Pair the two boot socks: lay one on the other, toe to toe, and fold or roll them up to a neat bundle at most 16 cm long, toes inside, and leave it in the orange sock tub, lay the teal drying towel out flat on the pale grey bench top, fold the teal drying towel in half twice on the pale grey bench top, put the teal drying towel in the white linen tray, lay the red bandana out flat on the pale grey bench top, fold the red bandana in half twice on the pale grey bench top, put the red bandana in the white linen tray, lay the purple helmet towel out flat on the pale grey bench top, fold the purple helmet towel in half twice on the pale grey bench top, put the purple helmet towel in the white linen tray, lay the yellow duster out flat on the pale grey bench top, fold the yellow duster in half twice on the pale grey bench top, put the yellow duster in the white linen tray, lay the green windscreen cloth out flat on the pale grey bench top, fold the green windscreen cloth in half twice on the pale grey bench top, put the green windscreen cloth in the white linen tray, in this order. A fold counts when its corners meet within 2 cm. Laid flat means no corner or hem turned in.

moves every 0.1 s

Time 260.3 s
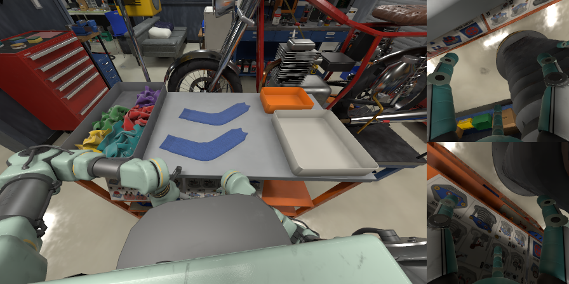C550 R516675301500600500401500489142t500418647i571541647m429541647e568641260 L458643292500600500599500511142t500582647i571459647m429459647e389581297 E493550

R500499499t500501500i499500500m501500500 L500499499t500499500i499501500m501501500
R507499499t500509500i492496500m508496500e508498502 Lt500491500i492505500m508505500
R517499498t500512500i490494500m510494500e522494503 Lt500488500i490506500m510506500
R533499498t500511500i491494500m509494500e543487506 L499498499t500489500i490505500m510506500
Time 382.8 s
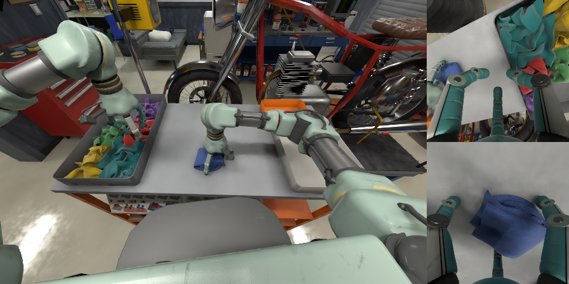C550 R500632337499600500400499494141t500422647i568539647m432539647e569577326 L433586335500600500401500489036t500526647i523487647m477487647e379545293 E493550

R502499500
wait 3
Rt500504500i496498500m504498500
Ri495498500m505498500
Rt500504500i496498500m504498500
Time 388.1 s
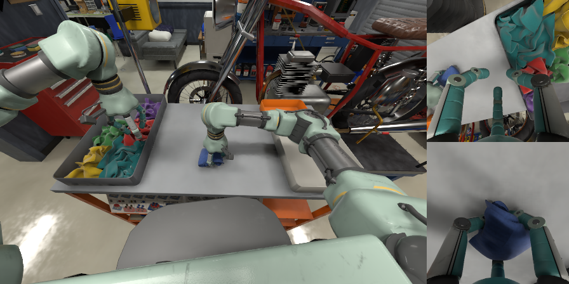C550 R500632337499600499400499494026t500484647i521512648m480511647e569577326 L433586335500600500401500489036t500526647i523487647m477487647e379545293 E493550

Rt500506499i493496499m506497499
Rt500506499m506497499
Rt500505500i494496499m506497499
R501499500t500505500i493496499m506497499
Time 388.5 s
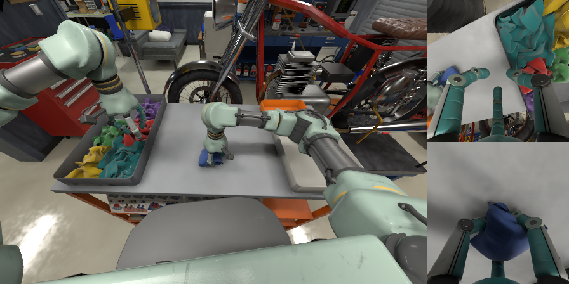C550 R500632337499600499400499494019t500488647i518510648m483510648e569577326 L433586335500600500401500489036t500526647i523487647m477487647e379545293 E493550

Rt500502499m506496499
Rt500505497i494496497m506497497
Rt500512494i485492492m514492492
R501499499t500518491i479488487m521488487
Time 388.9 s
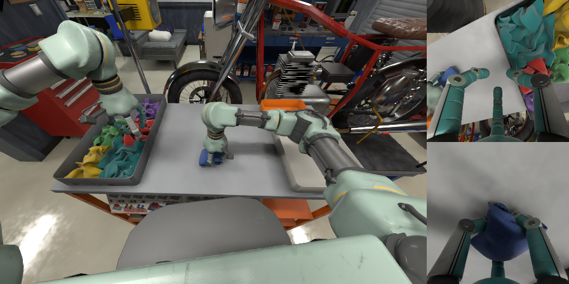C550 R500632337499600499400499494015t500490647i516509647m485509647e569577326 L433586335500600500401500489036t500526647i523487647m477487647e379545293 E493550

Rt500518490i477487486m522487486
hold
Rm520487487
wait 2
R500489500
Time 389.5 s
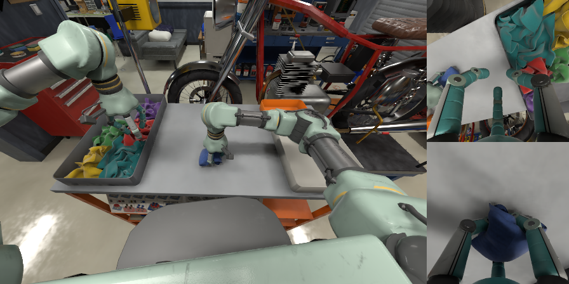C550 R500632337500600500400499494011t500492646i514509647m487509646e569577326 L433586335500600500401500489036t500526647i523487647m477487647e379545293 E493550

R501478500
R502463500
R505454501
R512451506501500500500
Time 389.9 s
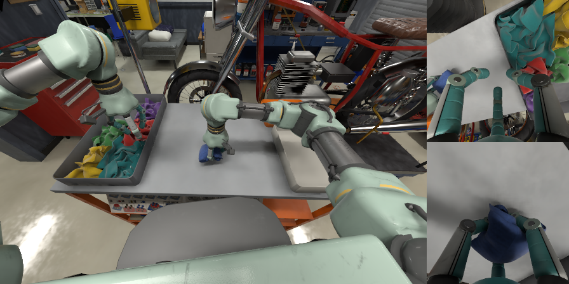C550 R501623338499600500400499494011t500492646i513509647m487509646e570569328 L433586335500600500401500489036t500526647i523487647m477487647e379545293 E493550

R520454511502501499500e514467501
R530462518503501499500
R538469523503501499500
R543477526503501499500
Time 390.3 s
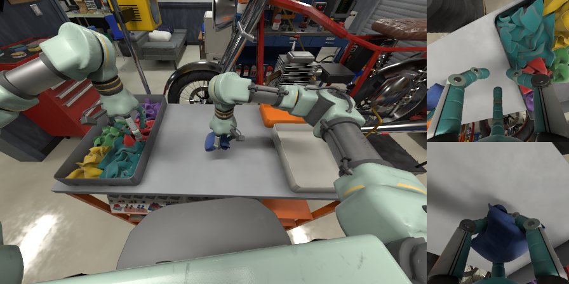C550 R508611343500600502400500495011t500492646i513509647m487509646e576560328 L433587335500600500401500489036t500526647i523487647m477487647e379546293 E493550

R545481528503501499500
R545484529503501499500
R545486530503501499500e526499490
R545488531503501499500e523503490
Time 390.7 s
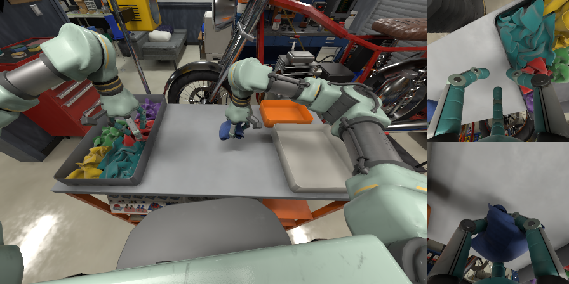C550 R521606351501600505400501496011t500492646i513509647m487509646e586557324 L433587335500600500401500489036t500526647i523487647m477487647e379546293 E493550

R546489531503501499500
R546491531503501499500
R546493530503501499500
R545497529503501499500
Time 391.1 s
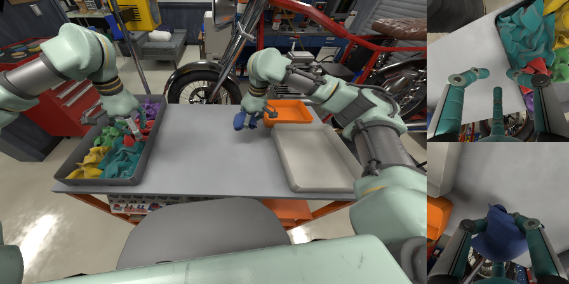C550 R537603363502600508400502498011t500492646i513509646m487509646e594558320 L433587335500600500401500489036t500526647i523487647m477487647e379546293 E493550

R546497530504501499500
R546498531505501499500
R546498532505501499500
R545499532505502499500e506513495
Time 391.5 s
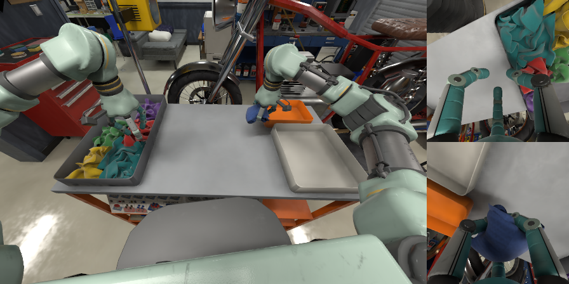C550 R552602373503599512400503499011t500492646i513509646m487509646e599559317 L433587335500600500401500489036t500526647i523487647m477487647e379546293 E493550

R545500532505502499500
R545500531505502499500
R546500530505501498500
R546501530505501498500
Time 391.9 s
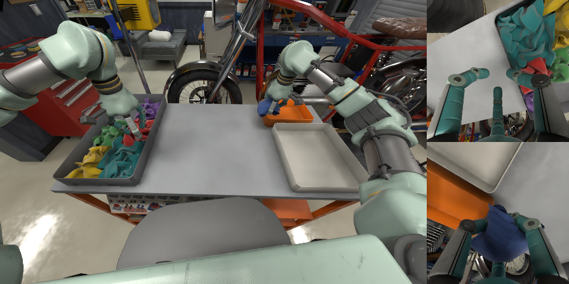C550 R567602384504598517400504501011t500492646i513509646m487509646e600562316 L433586335500600500401500489036t500526647i523487647m477487647e379545293 E493550

R546503530506501498500
R545505531506502499500
R543505532506502499500
R542506532506502499500
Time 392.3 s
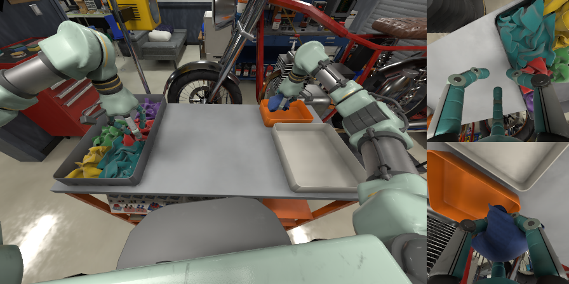C550 R582603395506597522400505503011t500492646i513509646m488509646e600564316 L433586335500600500401500489036t500526647i523487647m477487647e379545293 E493550

R540510531506501498500
R538519528506501498500
R532528525505500498500
R525530519
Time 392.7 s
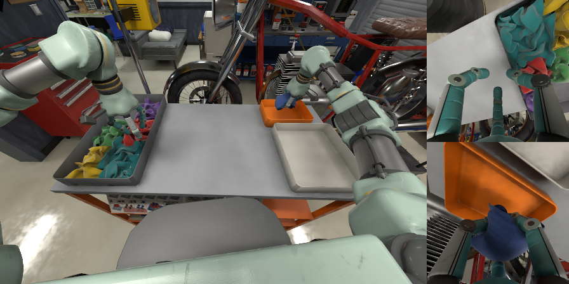C550 R595609405507596527400506504011t500492646i513509646m488509646e595564319 L433586335500600500401500489036t500526647i523487647m477487647e379545293 E493550

R516526513503500499500
R508515506
R502506502502500499500
R500500499
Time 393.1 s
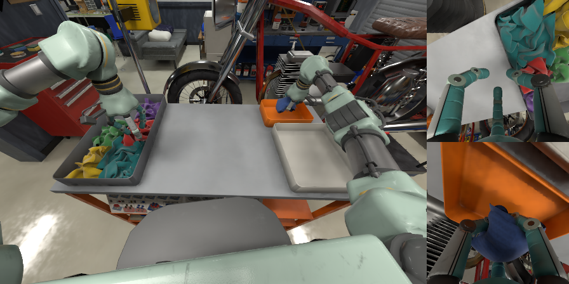C550 R600616409508595529400507504010t500492646i513509646m488509646e591566321 L433586335500600500401500489036t500526647i523487647m477487647e379545293 E493550

hold
hold
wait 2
R498498497
R497498496
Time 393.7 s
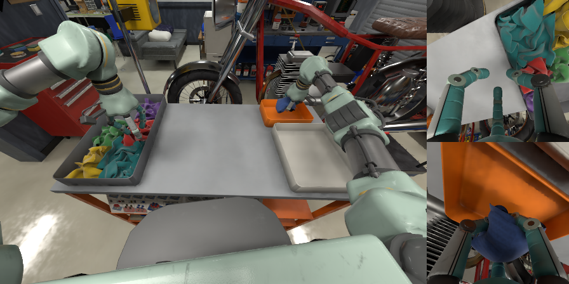C550 R600616409508595529400507504010t500492646i513509646m488509646e591566321 L433586335500600500401500489036t500526647i523487647m477487647e379545293 E493550

R497498496
hold
hold
R498505499501500500500
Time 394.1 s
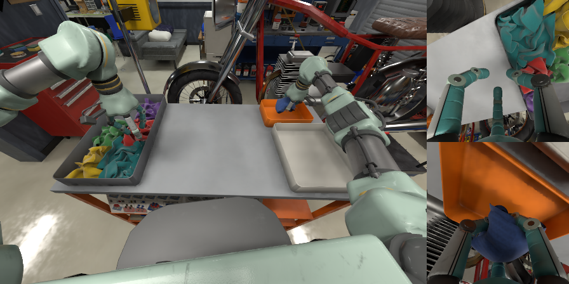C550 R599616409508595529400507504010t500492646i513509646m488509646e592566320 L433586335500600500401500489036t500526647i523487647m477487647e379545293 E493550

R498512501
R497518503502500500500
R498520503
R498521503502500500500
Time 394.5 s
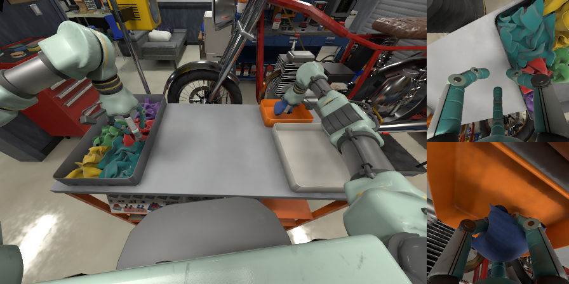C550 R599622410508595531400507504010t500492646i513509646m488509646e590568321 L433586335500600500401500489036t500526647i523487647m477487647e379545293 E493550

R499520502502500499500
R499514500
R499507499
hold
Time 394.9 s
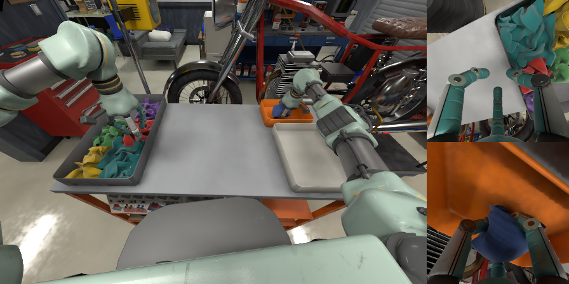C550 R599627411509594532400508504010t500492646i513509646m488509646e588571321 L433586335500600500401500489036t500526647i523487647m477487647e379545293 E493550

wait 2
Rt500515492i480487488m519487488
Rt500501498i493494495m507494495
Rt500472503i517509501m482508502
Rt500456502i534519501m465518501
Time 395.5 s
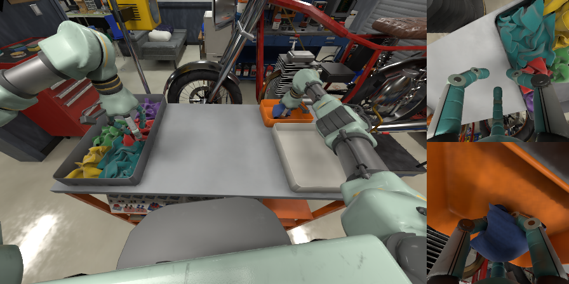C550 R599627412509594532400508504018t500486647i516509646m485509646e587571322 L433586335500600500401500489036t500526647i523487647m477487647e379545293 E493550

Rt500459500i536522500m462521500
Rt500472497i527516498m474515498
Rt500489498i514508498m489507498
Ri509505498m498502499
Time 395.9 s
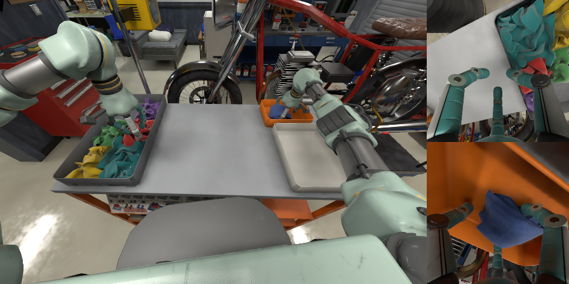C550 R599627412509594532400508504097t500443646i547528646m450529646e588570322 L433586335500600500401500489036t500526647i523487647m477487647e379545293 E493550

Ri507503499
hold
Ri506503500
R499500496500500500500i506503500
Ri506503501
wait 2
